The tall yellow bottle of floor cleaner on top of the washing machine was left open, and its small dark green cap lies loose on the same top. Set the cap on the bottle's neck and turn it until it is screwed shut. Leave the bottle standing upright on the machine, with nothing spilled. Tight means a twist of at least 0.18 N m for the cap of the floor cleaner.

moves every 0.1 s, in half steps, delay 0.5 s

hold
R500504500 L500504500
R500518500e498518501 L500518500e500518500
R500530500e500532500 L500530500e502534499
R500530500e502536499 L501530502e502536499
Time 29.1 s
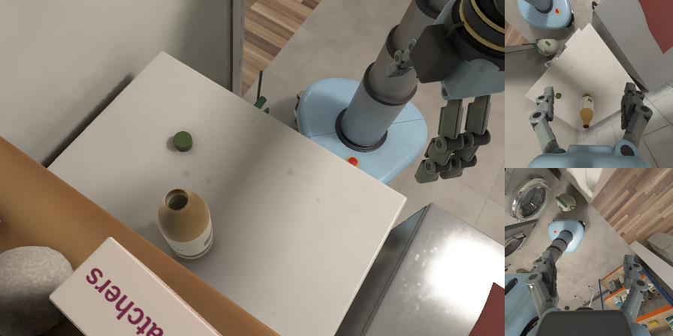C567 R531573499500600499480500598104e597492538 L546593304499600501520501402104e623514300

R500514500e503520501 L500514500e502520499
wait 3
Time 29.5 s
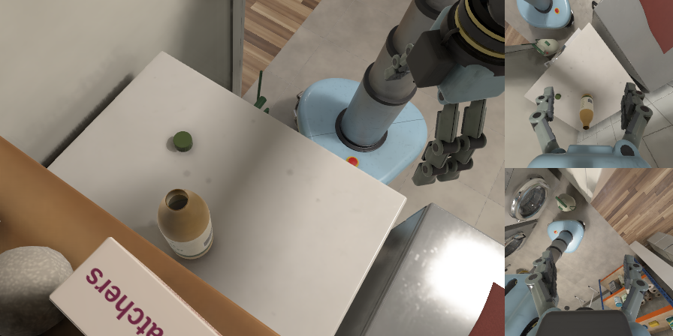C567 R531576499500600499480501598104e596496538 L546597304499600501520501402104e623518300

hold
hold
hold
L501502497500498500500
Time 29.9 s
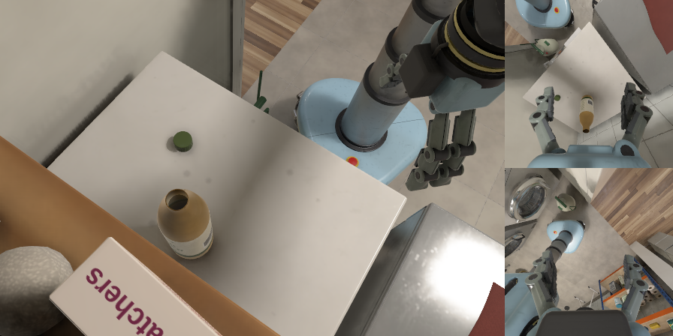C567 R531578499500600499480501598104e597498538 L546598304499600501520501402104e623520300

L503506494501494502500
L503512489499490503500
L503516485499488503500
L501520481500486504500
L499524478499482507500
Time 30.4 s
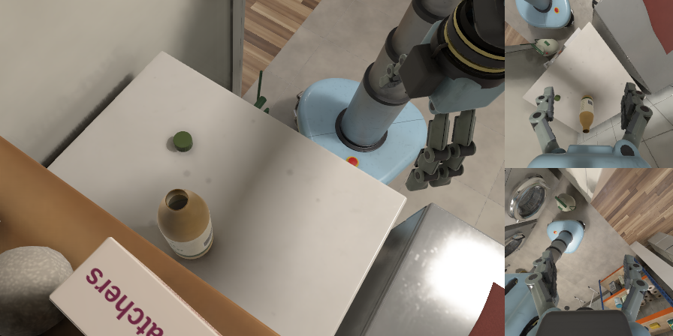C567 R531578499500600499480501598104e597498538 L546599304499600501520501402104e623521300

L500532475499476507500
L500538475499474507500
L495542475499470507500
L490546478500466509500
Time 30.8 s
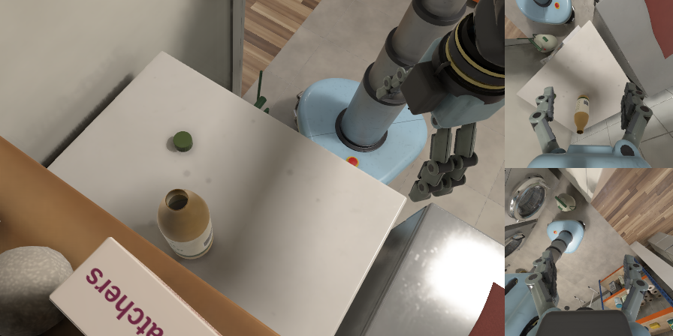C567 R531578499500600499480501598104e597498538 L547602301497600501529502404104e626528296

L488550479500464512500
L484554484501460513500
Re499500498 L478560489503456514500e503620489
L474562494503454514500e497620499
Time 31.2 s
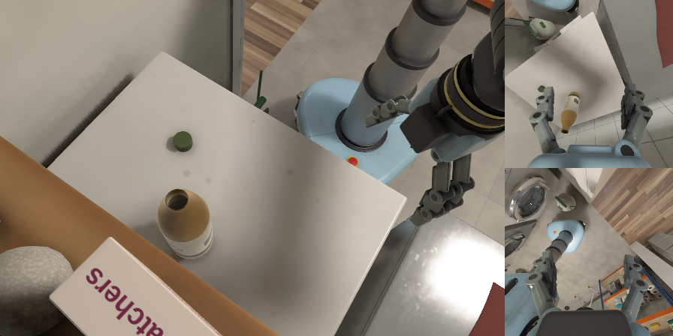C567 R531578499500600499480501598104e597498538 L546610295492600500546504411104e629543289

L469562501504452516500
L463560507506450515500
L458558514509448516500
L454556524510446517500
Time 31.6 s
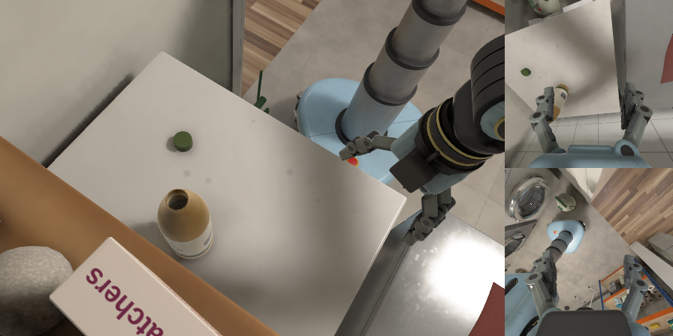C567 R531578499500600499480501598104e597498538 L543621291483599498569510428104e631567285

L453552531511444517500
L451546539513444516500
L449542544513444516500
L449536549515444515500
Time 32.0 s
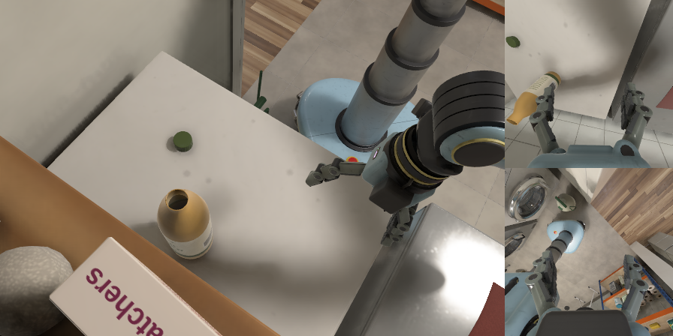C567 R531578499500600499480501598104e597499538 L536633292476597496586520453104e630586287

L452530554517446514500
L454524558517448514500
L455518559517450511500
L460512559517454511500
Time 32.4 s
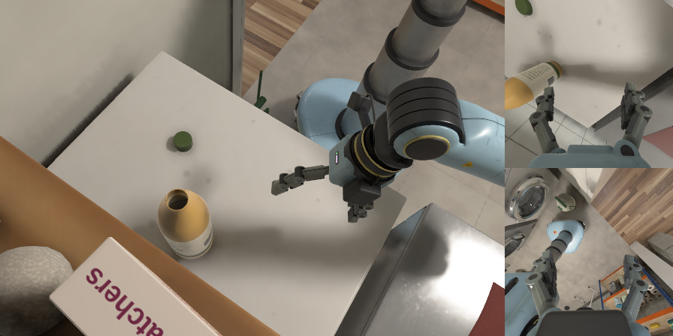C567 R531578499500600499480500598104e597499538 L525645300466594493594533498104e619619300

L463508557517456509500
L470504553516460507500
L474500551516464507500
L478498547515470506500
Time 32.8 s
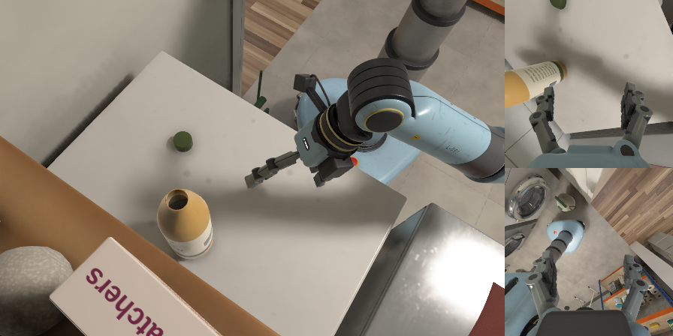C567 R531578499500600500480500598104e597499538 L516650310462592491586539533104e611632312

L481498540514474504500
L484496534511478503500
L490496526508484502500
L493496520505488502500
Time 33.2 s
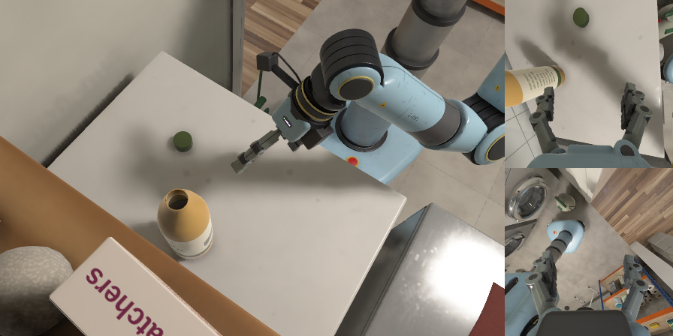C567 R531578499500600500480500598104e597499538 L508651323459591490567537565104e598644333

L497498511
hold
L500500500500500500500
hold
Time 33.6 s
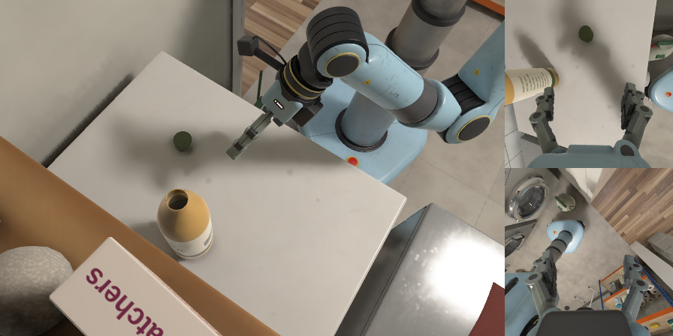C567 R531578499500600499480500598104e597499538 L504651331459591491554532578104e593646342

hold
L488506502501500490460
L471516505504500482460
L443526509505500476460
L423536513505500476461
L410540516505500476500
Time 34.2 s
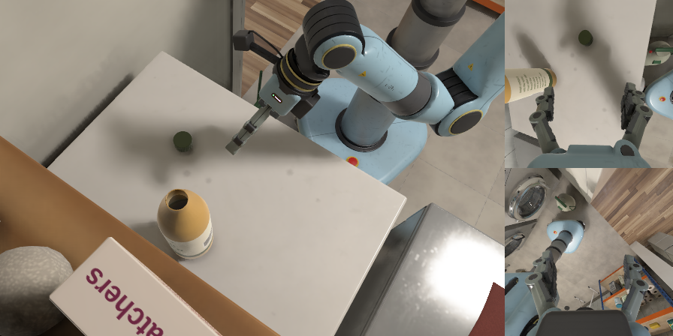C567 R531578499500600499480501598104e597499538 L504650332459591491552532580104e592646344

L409542517503500477500
L414538514503500477500
L424532512504500479500
L446522510504500479500
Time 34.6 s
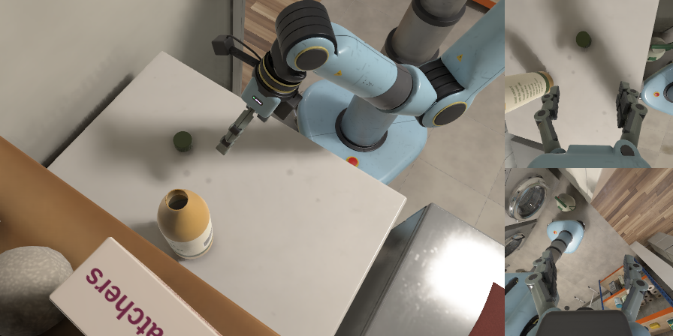C567 R531578499500600499480500598104e597499538 L495655333471595494555522580078e577641350

L469512506504500482500e443414500
L486504503503500489500
hold
hold
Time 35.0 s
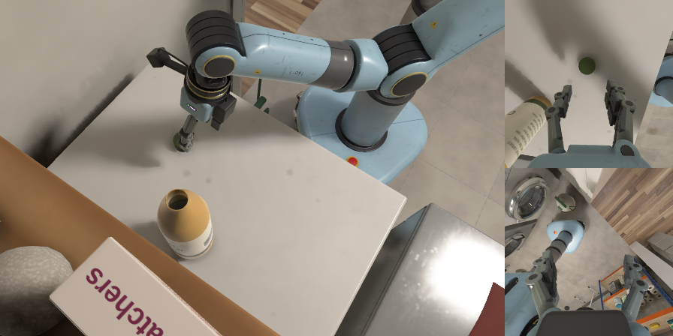C567 R531578499500600499480500598104e597499538 L477663336489599498558509581058e557625355

hold
hold
hold
L503512501500500500494
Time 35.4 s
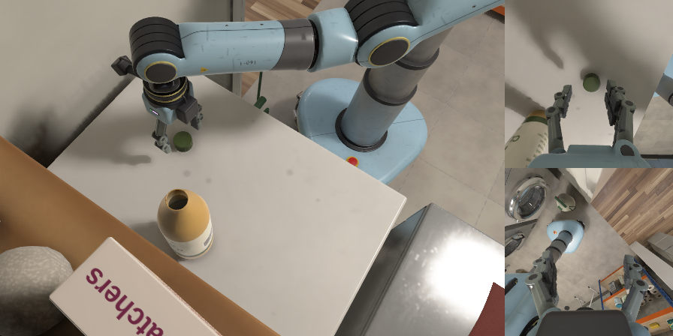C567 R531578499500600499480500598104e596498538 L471666338501600500559499581058e549612354

L504524503
L505536504
L505536504
L504530503
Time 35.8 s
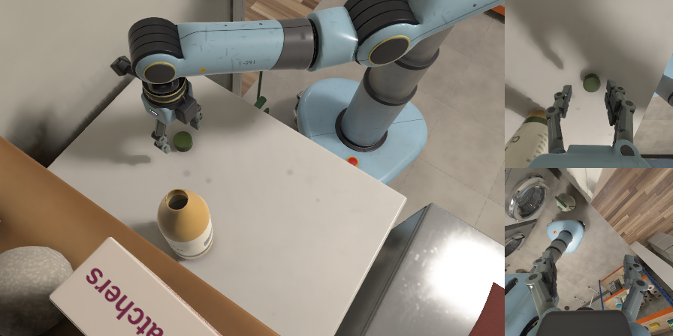C567 R531578499500600499480501598104e597498538 L471666338500600500559500581058e549612354

L501518502
hold
hold
L502498499498502501460
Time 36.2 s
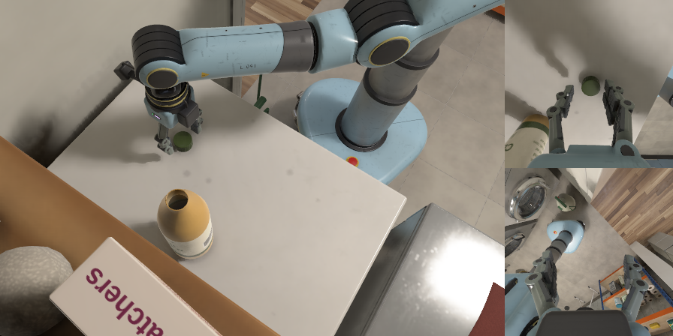C567 R531578499500600499480501598104e597498538 L472671338500600500559499581052e550614355

L502500499500502500460
L500500500500500500460
L500498500500500500460
hold
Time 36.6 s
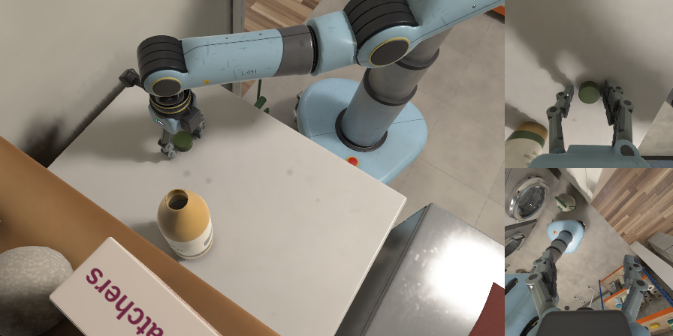C567 R531578499500600499480501598104e597498538 L472675339500600500559500581052e550614355

hold
hold
hold
L497486499500494500500
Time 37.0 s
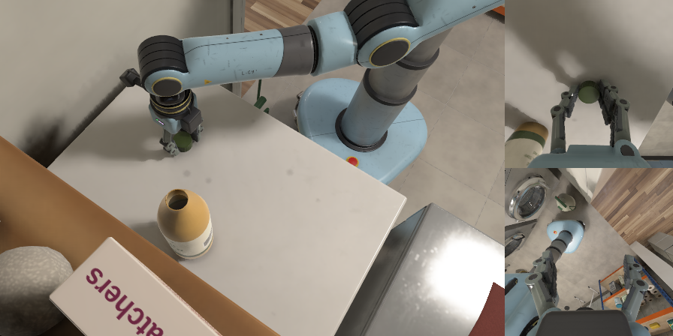C567 R531578499500600499480501598104e597498538 L472675338500600500559500581035e550614355

L495466498500490500500
L490434499500490500500
L486410496500490500500
L482394496500488500500
L482388496500488500500
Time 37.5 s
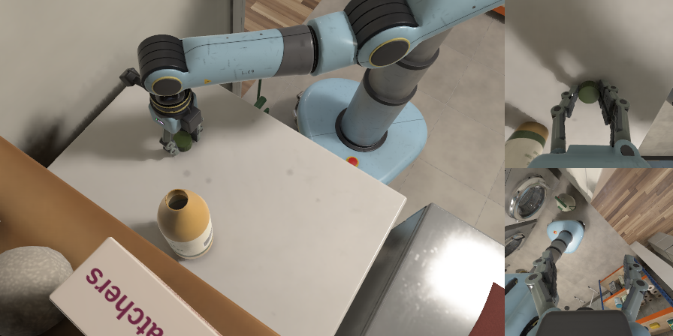C567 R531578499500600499480501598104e597498538 L472674339500600500558500581035e550614355

L482386496500490500500
L481386495500490500500
L481388495502490499500
L483388494500490500500
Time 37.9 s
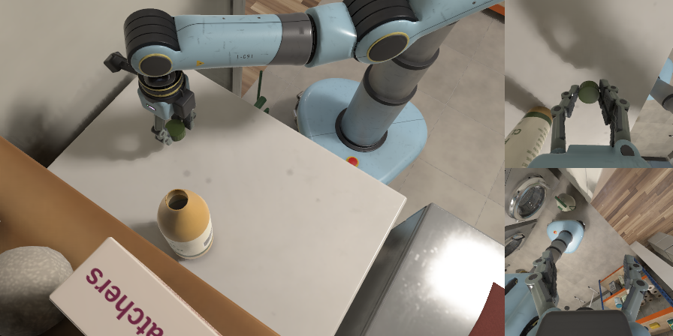C567 R531578499500600499480501598104e597498538 L469657338500600500552500586035e547609354

L489396481500490500500
L498410464500490500500
L516440438500488500500
L530468417500488500500
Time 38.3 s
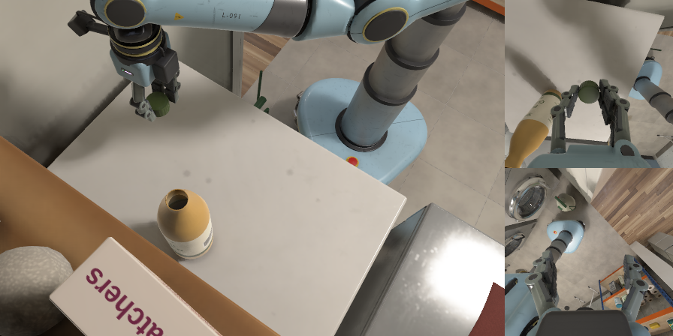C567 R531578499500600499480501598104e597498538 L466637337500600500546500589035e543599354

L540492402500490500500
L542500399499490498500
L545502400499490498500
L543500401500490500500
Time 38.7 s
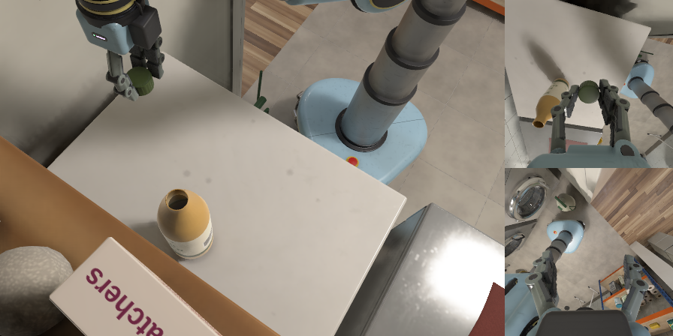C567 R531578499500600499480501598104e597498538 L465615330500600500538500592035e540581349

L539502410500490500500
L532502422500490500500
L523498446497494499500
R501500502 L516498466
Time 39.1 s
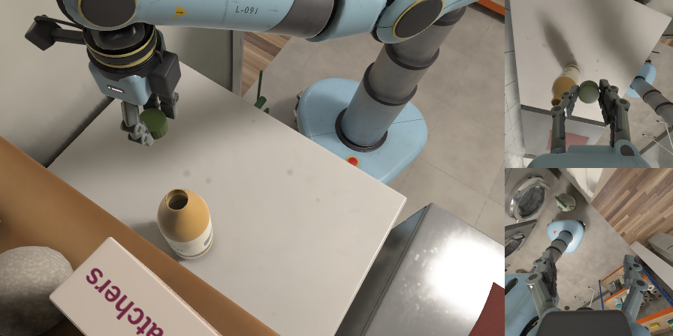C567 R531578499500600499480501598104e597498538 L473614309500600500531500595035e544583337

hold
L503500496
hold
hold
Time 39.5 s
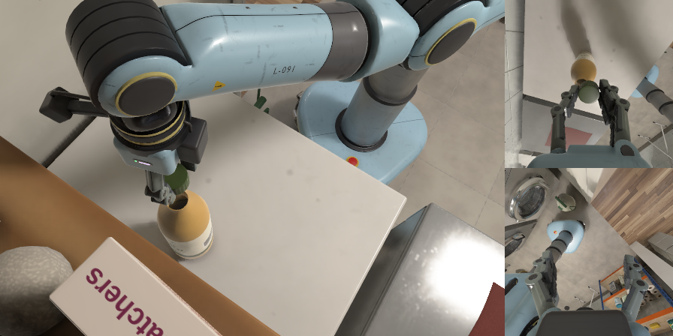C567 R531578499500600499480501598104e597498538 L480615293500600501525499597035e548581329

L495504503
L489510504
L491512505
L497512502
L500518500
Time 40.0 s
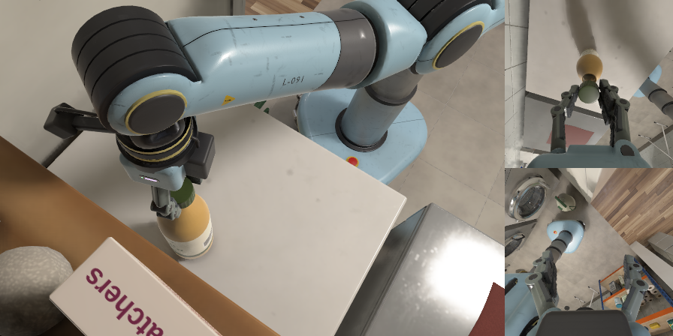C567 R531578499500600499480501598104e597498538 L481615291500600500525500597035e548581328

L502522499
L502526499
L500526500
L500520500
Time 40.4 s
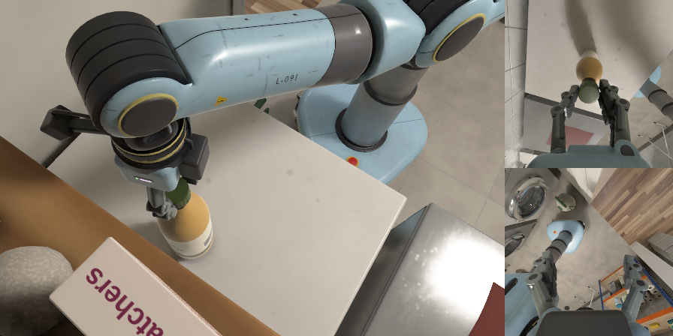C567 R531578499500600499480501598104e597498538 L479617292500600500525500597035e548579329

L501514502
hold
L502504499
hold
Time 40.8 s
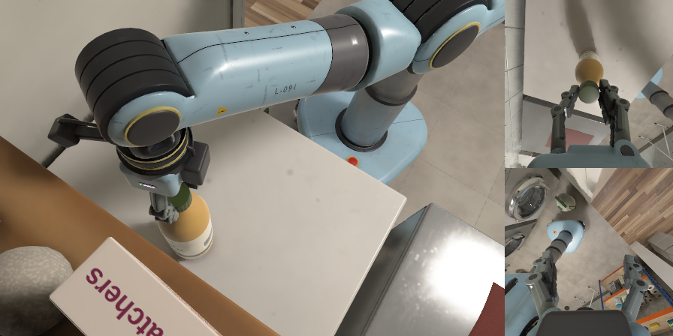C567 R531578499500600499480501598104e597498538 L480622292500600500525500597035e548582329

L500504500500500500500
L500504500500504500500
L500504500500522500500
L500506500500546500500
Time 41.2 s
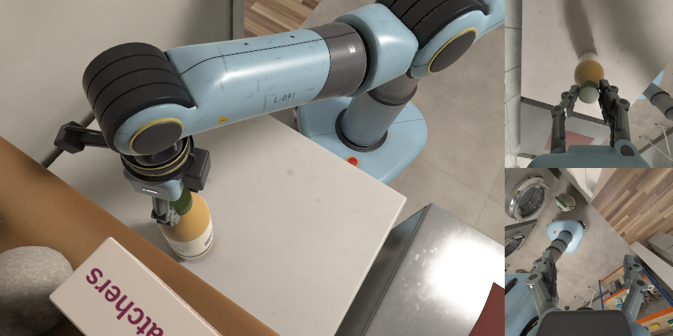C567 R531578499500600499480501598104e597498538 L480624292500600500525500597035e548583329

L502506499499574498500
L502506499499596498500
L502506499499606498500
L502506499499608498500
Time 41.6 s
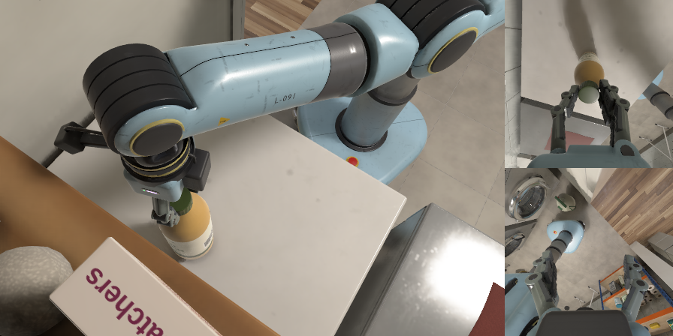C567 R531578499500600499480501598104e597498538 L479624292500600500527500596035e548583328

L502506499501610497500
L502506499501610497500
L502506499501610497500
L502506499501608497500
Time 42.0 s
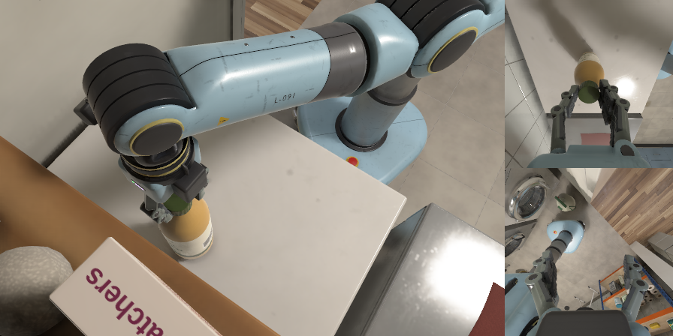C567 R531578499500600499480501598104e597498538 L479624292500600500568500574035e548583329

L500508500501608497500
L502510499499610498500
L502512499499610498500
L502512499501610497500
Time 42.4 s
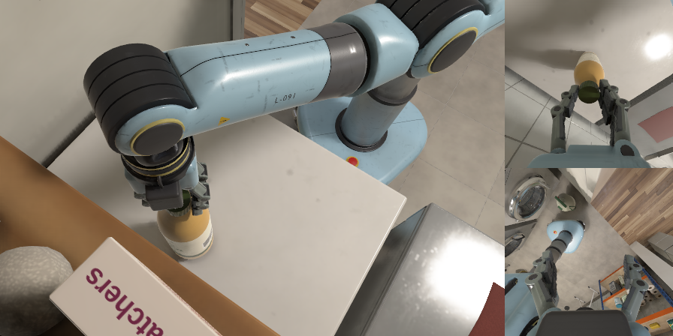C567 R531578499500600499480501598104e597498538 L479624292500600500600500495035e549584328

L500514500500608496500
L501516502498608497500
L501518502498610497500
L500520500498610497500
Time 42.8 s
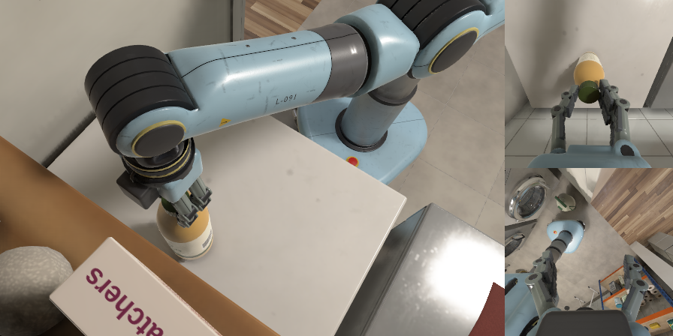C567 R531578499500600499480501598104e597498538 L479624292499600500575501433035e549584328

L500520500500610496500
L500522500500610496500
L500524500499610498500
L501526502499608498500
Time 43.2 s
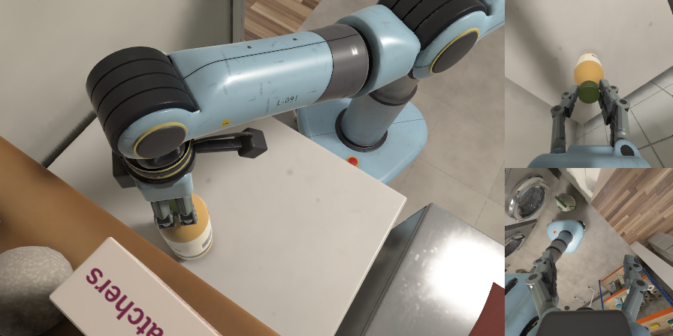C567 R531578499500600499480501598104e597498538 L480624292499600500497500400035e549584328

L501526502501600497500
L500528500500588496500
L500530500500576496500
L501530502501566497500
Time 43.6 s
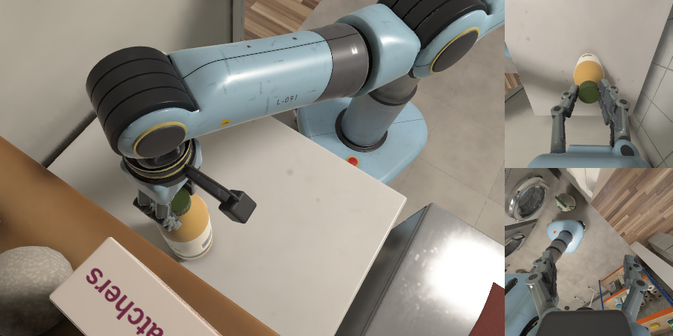C567 R531578499500600499480501598104e597498538 L480625292499600500427500431035e549584328

L502530503501554497500
L503530501500544496500
L502530499500534496500
L503530498501526497500
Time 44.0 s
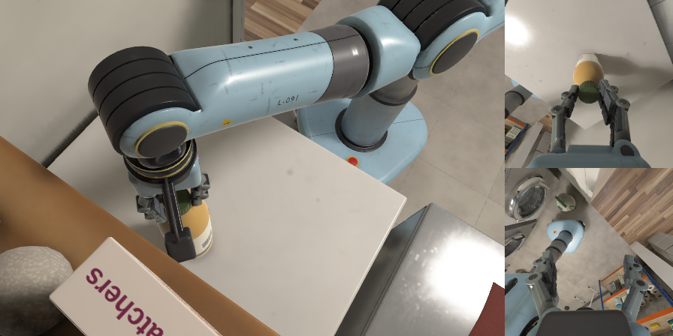C567 R531578499500600499480501598104e597498538 L479625291499600500400499492035e549584328

L503530498501516497500
hold
hold
L503520496
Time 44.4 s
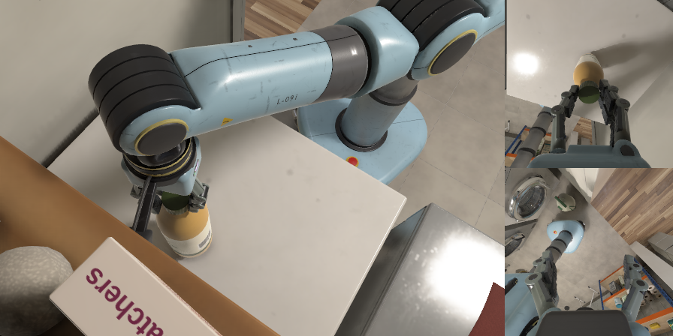C567 R531578499500600499480501598104e597498538 L479625292498600500404499527035e549584329

L503510496
L503504496
L503500498501500497527
hold
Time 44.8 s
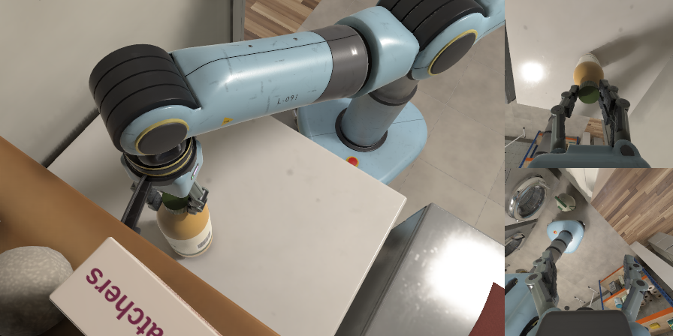C567 R531578499500600499480501598104e597498538 L479625292498600500406498535035e549585328

hold
L500498500
hold
hold
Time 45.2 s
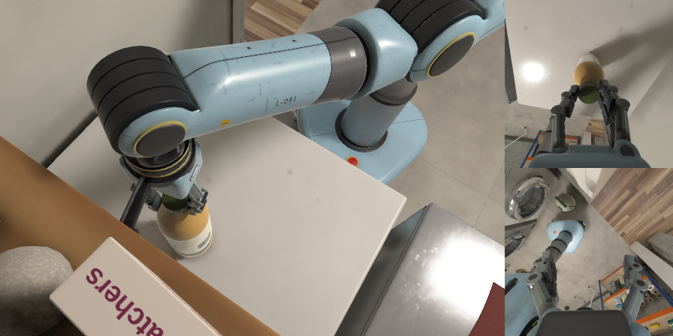C567 R531578499500600499480501598104e597498538 L479625292499600500407499536037e549585328

L500500500500492500500
L502500499500454500500
L502500499498414501500
L500500500498392501500
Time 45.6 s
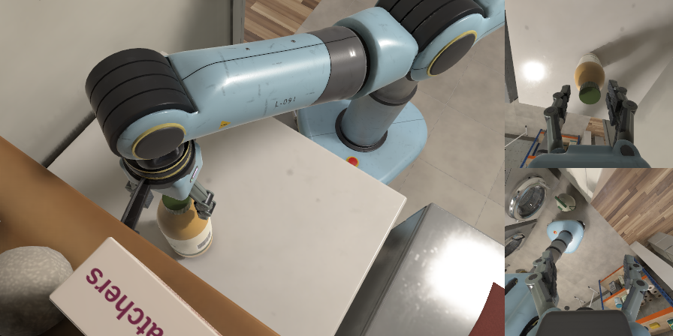C567 R531578499500600499480501598104e597498538 L479625292500600500407500536062e549584328

L501500502500388500500
L501498502501386502500
L500496500499394503500
L502484499498432501500
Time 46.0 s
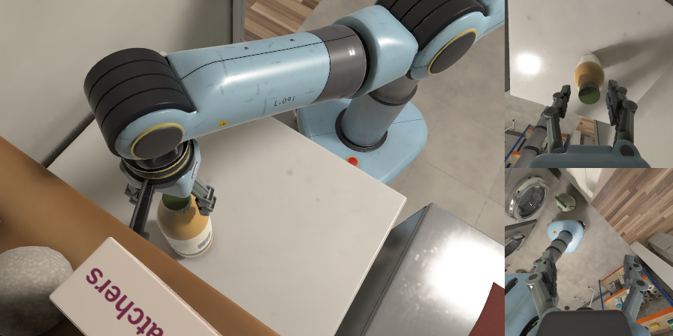C567 R531578499500600499480501598104e597498538 L480625292500600500400500505062e549584328

L500466500498474501500
L501450502497496506500
L504442503494500515500
L506444503489500522500
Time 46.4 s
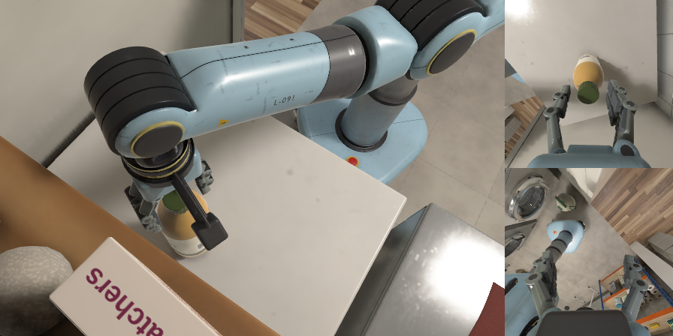C567 R531578499500600499480501598104e597498538 L479625292500600500427500432062e549584328

L508446502486502528500
L509450504483502530500
L507450505483502530500
L507452505484500529500
